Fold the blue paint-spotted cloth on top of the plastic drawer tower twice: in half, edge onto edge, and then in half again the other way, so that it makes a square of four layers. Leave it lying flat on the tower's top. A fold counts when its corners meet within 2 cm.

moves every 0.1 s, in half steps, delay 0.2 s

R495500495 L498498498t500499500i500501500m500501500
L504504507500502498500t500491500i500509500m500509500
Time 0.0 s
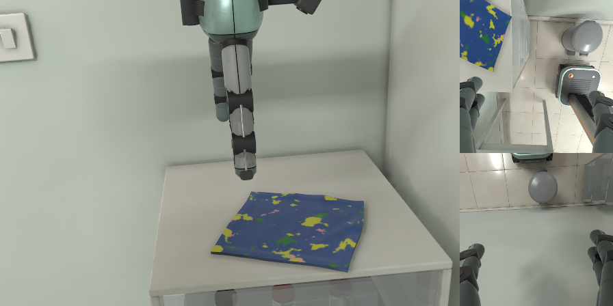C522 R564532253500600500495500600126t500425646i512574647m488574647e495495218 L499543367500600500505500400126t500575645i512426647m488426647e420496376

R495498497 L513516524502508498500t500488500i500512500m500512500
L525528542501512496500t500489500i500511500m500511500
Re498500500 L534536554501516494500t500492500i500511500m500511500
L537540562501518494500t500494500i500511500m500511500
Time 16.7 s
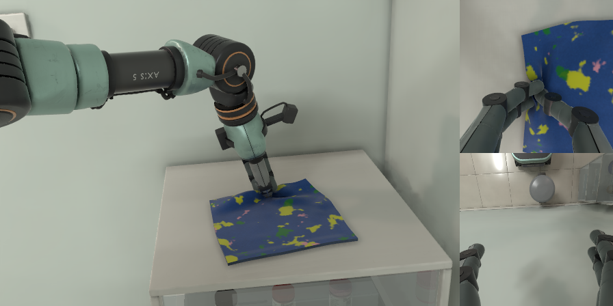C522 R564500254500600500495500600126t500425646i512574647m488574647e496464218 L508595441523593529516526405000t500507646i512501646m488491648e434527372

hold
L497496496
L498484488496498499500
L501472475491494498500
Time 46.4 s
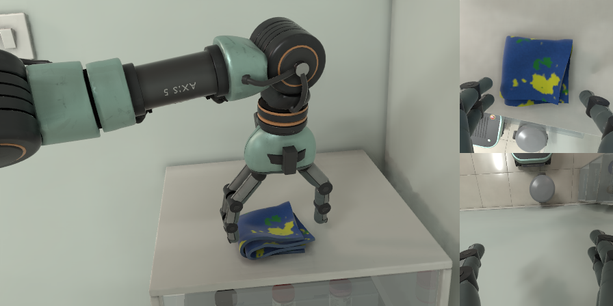C522 R564500254500600500495500600126t500425646i512574647m488574647e496464218 L509591404494599516598503521108t500563645i512438647m488438647e438534367

L495514497
L498502498
hold
Lt500494500i500503500m500503500
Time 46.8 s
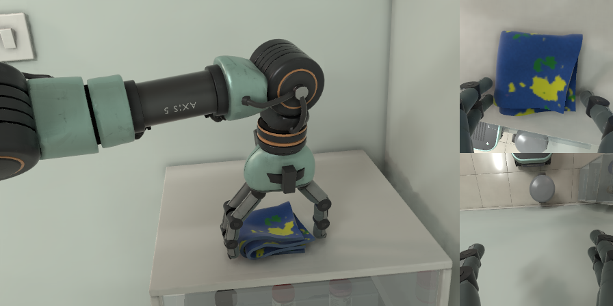C522 R564500254500600500495500600126t500425646i512574647m488574647e496464218 L509596404494598517598503521108t500563645i512438647m488438647e438537365

Li500504500m500504500
Li500504500m500504500
Lt500501500i500499500m500499500
Lt500498501i500502501m500502501
Lt500496501i500504501m500504501
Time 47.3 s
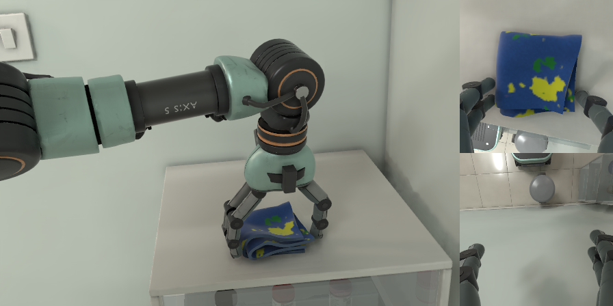C522 R564500254500600500495500600126t500425646i512574647m488574647e496464218 L509596404494598517598503521100t500558645i512441647m488441647e438537365

hold
Lt500497500i500503500m500503500
Lt500498500i500502500m500502500
Lt500498500i500502500m500502500
Lt500497500i500502500m500503500
Li500502500
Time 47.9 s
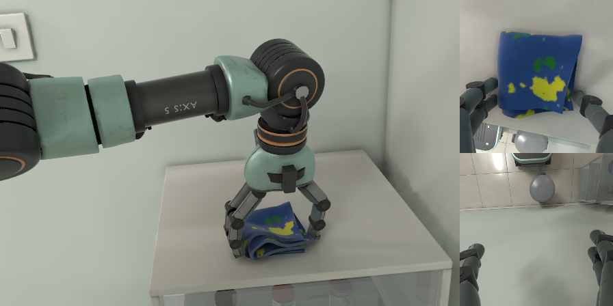C522 R564500254500600500495500600126t500425646i512574647m488574647e496464218 L509596404494598517598503521091t500554646i512446648m488446648e438537365

L493498497t500499500
L491498496i500501499
L491496496t500501499m500500499
L491496498
L493496497
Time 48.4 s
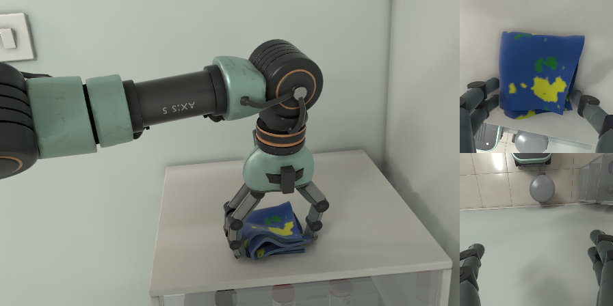C522 R564500254500600500495500600126t500425646i512574647m488574647e496464218 L509596404494598517598503521087t500552646i512448647m488448648e437537366

L495498497500500498500t500499500i500501500m500501500
hold
hold
L495496497
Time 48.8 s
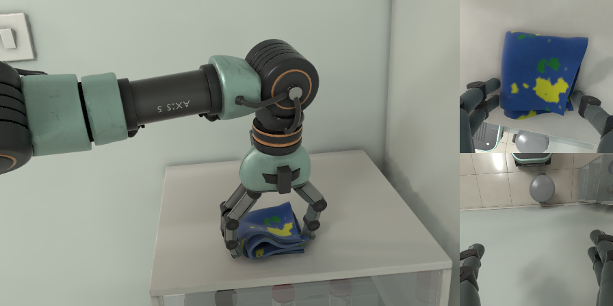C522 R564500254500600500495500600126t500425646i512574647m488574647e496464218 L508596404494598517598502521088t500553645i512448647m488448647e436536366

Lt500503500i500497500m500497500
L495496497t500509500i500492500m500492500
Lt500512500i500488500m500488500
Lt500510500
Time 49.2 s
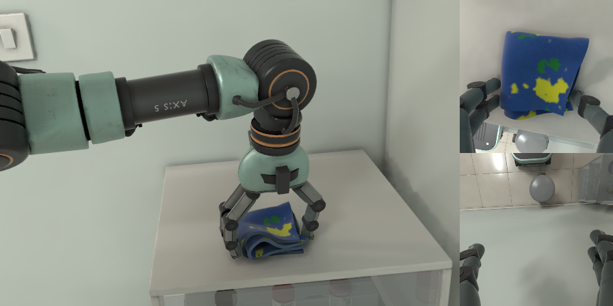C522 R564500254500600500495500600126t500425646i512574647m488574647e496464218 L507596404494598517598502521087t500552646i512448647m488448647e435536367

hold
hold
hold
hold
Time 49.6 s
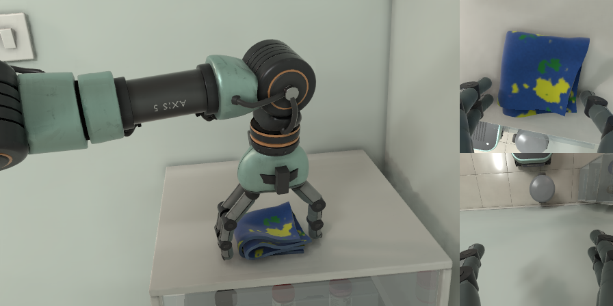C522 R564500254500600500495500600126t500425646i512574647m488574647e496464218 L507596404494598517598502521111t500565646i512437647m488437647e435536367

hold
L498486498
L498474498
L498458498
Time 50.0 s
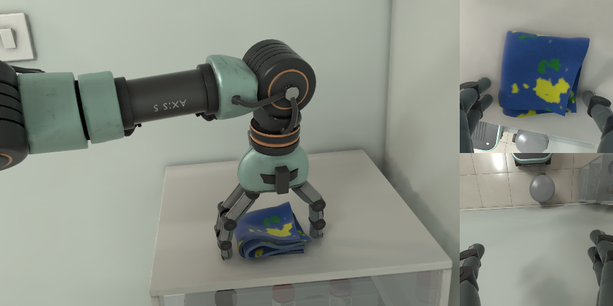C522 R564500254500600500495500600126t500425646i512574647m488574647e496464218 L507596404494598516598502521112t500566646i512437647m488437647e435536367

L498448498
L500438498
L506432499
L510430500
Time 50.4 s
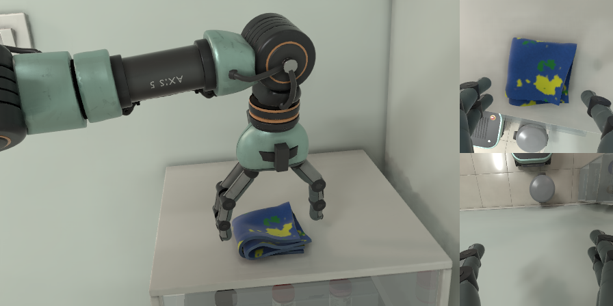C522 R564500254500600500495500600126t500425646i512574647m488574647e496464218 L507587404494598517598502521112t500566646i512436647m488437647e434532369

L513428501
L515428501
L515436501
L508460500
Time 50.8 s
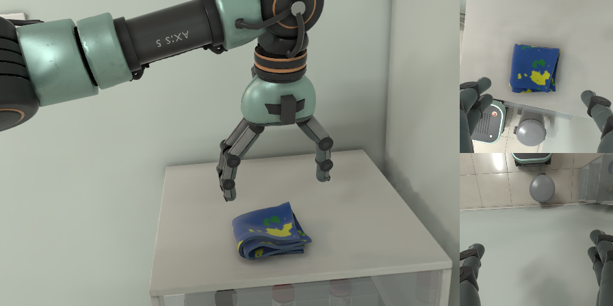C522 R564500254500600500495500600126t500425646i512574647m488574647e496464218 L510573405495598517598502521112t500566646i512436647m488437647e437527371

L500484498
hold
hold
hold
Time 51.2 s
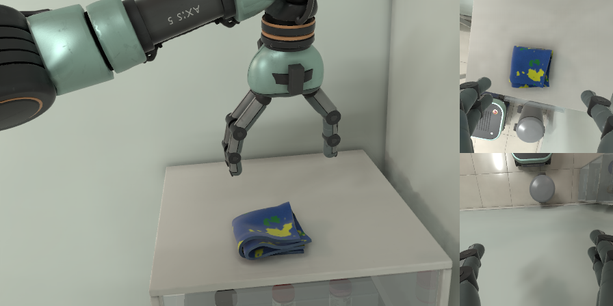C522 R564500253500600500495500600126t500425646i512574647m488574647e496464218 L512566405494598516598502521112t500566646i512436647m488437647e441526371

hold
hold
hold
L498496498
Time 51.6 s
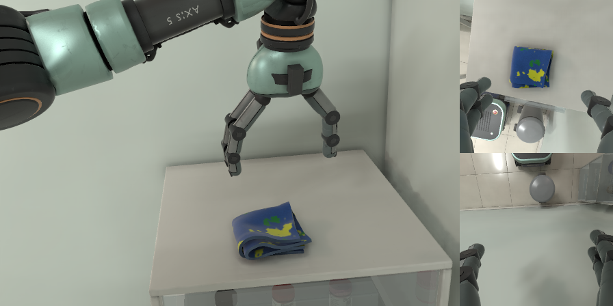C522 R564500254500600500495500600126t500425646i512574647m488574647e496464218 L512566405494598517598502521112t500566646i512436647m488437647e441526371

hold
hold
hold
hold
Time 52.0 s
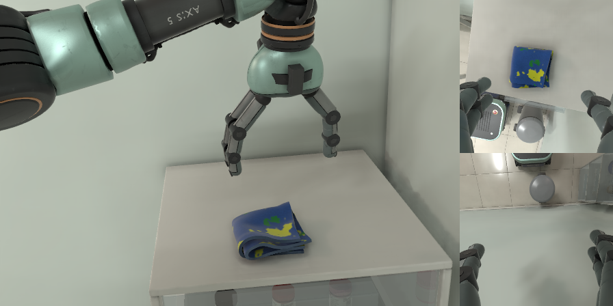C522 R564500254500600500495500600126t500425646i512574647m488574647e496464218 L512566405494598517598502521112t500566646i512436647m488437647e441526371

done
